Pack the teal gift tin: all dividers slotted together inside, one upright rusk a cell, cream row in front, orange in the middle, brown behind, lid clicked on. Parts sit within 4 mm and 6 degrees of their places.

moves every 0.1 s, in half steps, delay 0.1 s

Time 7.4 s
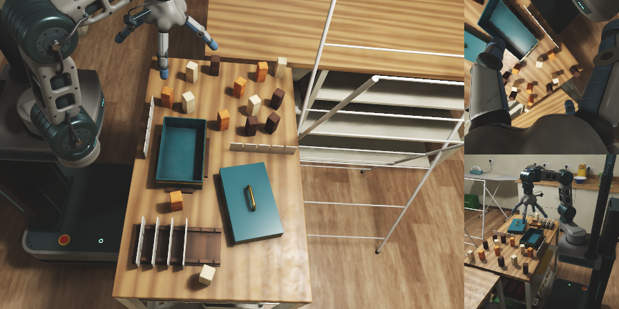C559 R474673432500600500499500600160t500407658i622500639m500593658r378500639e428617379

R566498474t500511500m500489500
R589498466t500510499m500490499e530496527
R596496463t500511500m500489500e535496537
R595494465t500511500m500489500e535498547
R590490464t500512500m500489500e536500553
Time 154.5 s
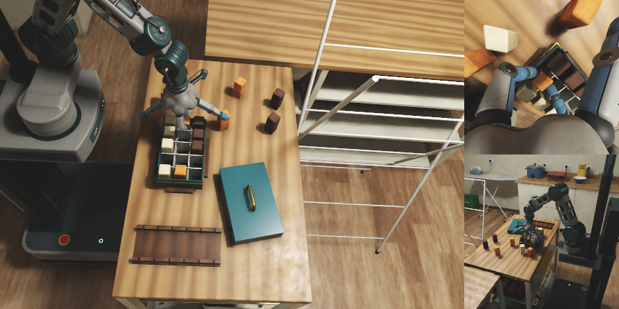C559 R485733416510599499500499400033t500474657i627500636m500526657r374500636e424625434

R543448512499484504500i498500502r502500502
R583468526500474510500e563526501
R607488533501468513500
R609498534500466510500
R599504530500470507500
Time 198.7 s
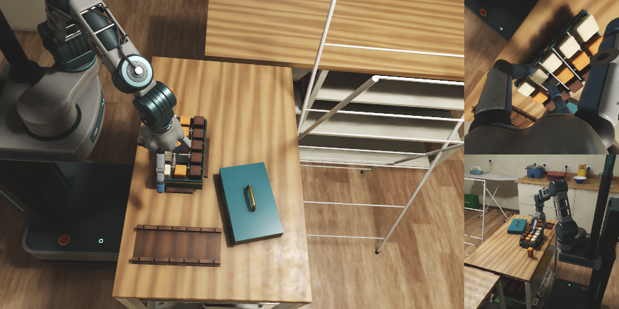C559 R474726386501599511600499498039t500471657i624500638m500529658r376500638e429624419

R488496605494508501500t500506498i498500501m500490496r502500502
R488498612494508501500t500502500i499500500m500497500r501500500
R489498613494508501500t500506497i498500502m500489495r503500503
R489500613494508501500t500498501i501500499m500502501r499500499
R489500613496508502500t500505498i499500501m500493497r502500502
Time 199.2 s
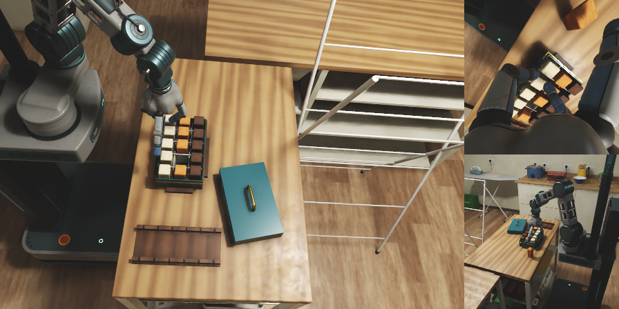C559 R472725414501600505599499490016t500481656i623500639m500516655r377500639e418620434

R489500613496508502500t500498502i501500499m500505503r499500499
R489500611496508502500t500499501m500504502r499500499e470504530
R489502601496508502500
R490504582497506500500
R498506548
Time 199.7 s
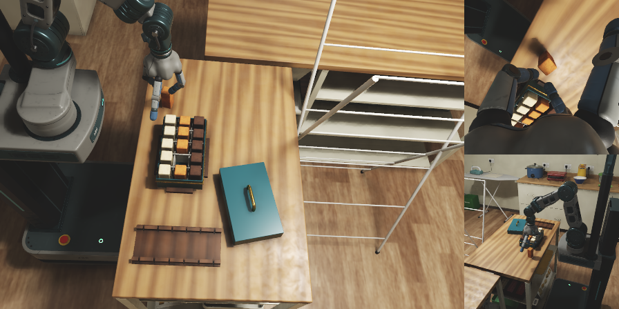C559 R468726441500600500598500482021t500480657i624500638m500520657r376500638e410620443

R500506517
hold
hold
R501500498500500500500
hold
hold
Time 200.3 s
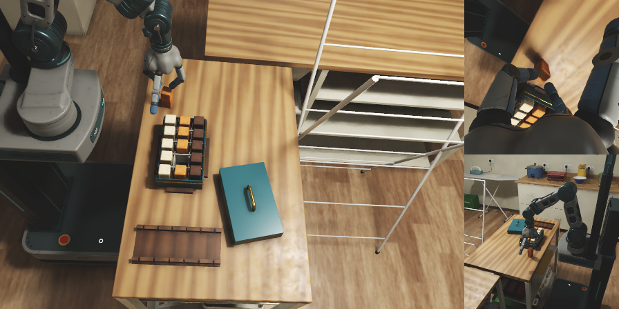C559 R468727445500600500598500481022t500480657i624500638m500520657r376500638e409620445

R502508494500506500500
R504516491500510500500
R504520491
R502518497
R500510500
R500504500
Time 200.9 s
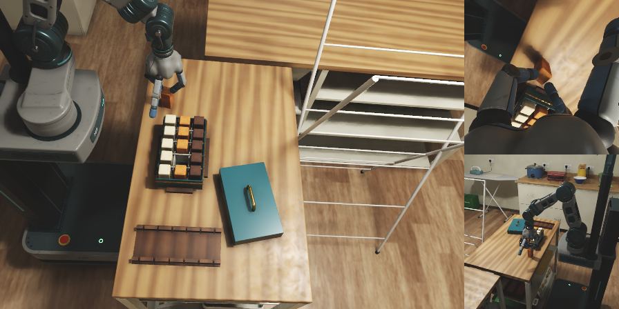C559 R469730444500600500597500477022t500480657i624500638m500520657r376500638e412621444

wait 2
Rt500504500m500496500
hold
Rt500504500m500495500
R500502500t500505500m500495500
Rt500502500m500495500
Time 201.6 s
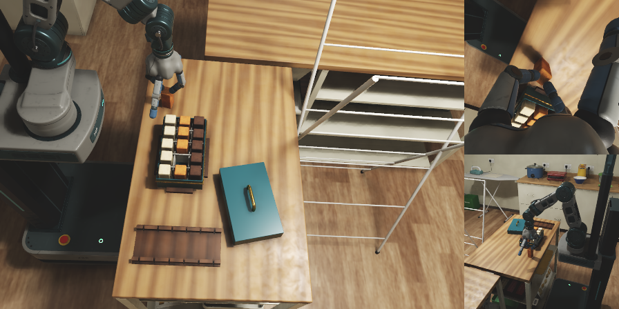C559 R469730444500600500597500477015t500483657i624500638m500517657r376500638e412621444

Rt500499500m500495500
Rt500503498i499500501m500496497r501500501
R500500500t500506497i495500505m500493496r506500505
R498478499i493500506r507500506
R501450496500498500500r507500506
R505424484500494500500i493500505m500492496r507500505
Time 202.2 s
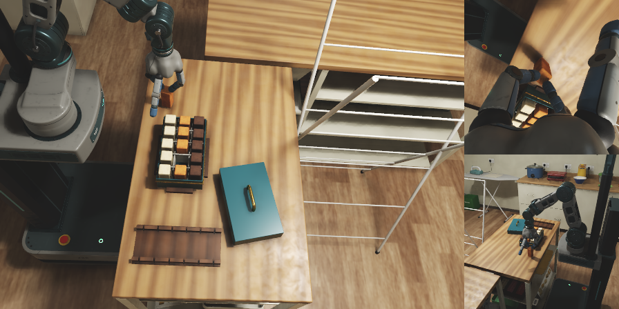C559 R469727444500600500597500477013t500483657i619500643m500516658r381500643e411620444

R508412469500492500500i493500505r507500505
R513418448499492502500i493500505r507500505
R520432428499492502500i493500505r507500505
R523452413502492501500i493500505r507500505
R525468404502492501500i493500504
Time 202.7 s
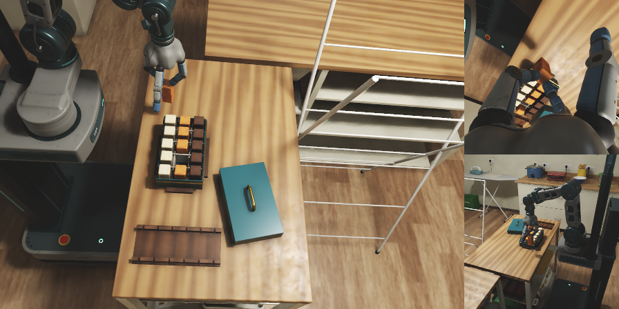C559 R472708431501600500599499484013t500484657i609500649m500516658r391500650e405617443

R526482400499490502500
R527492398499490502500i498500501r500500499
R527498398500492500500i498500501r499500499
R525502397498492499500e548514461
R527504398498492499500r504500502
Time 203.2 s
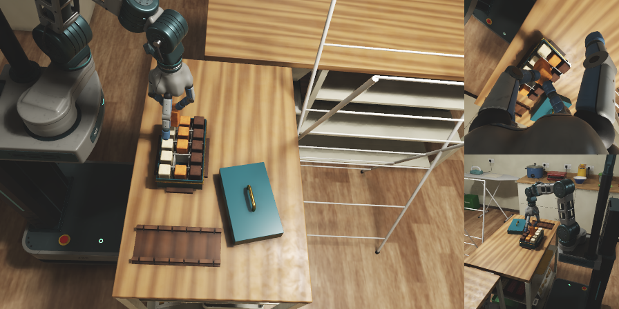C559 R479704405500600501600500493013t500484657i604500653m500516658r394500652e416618437

R524506402498492499500
R523514413498494499500
R518520431498494499500
R510514463
R504508488
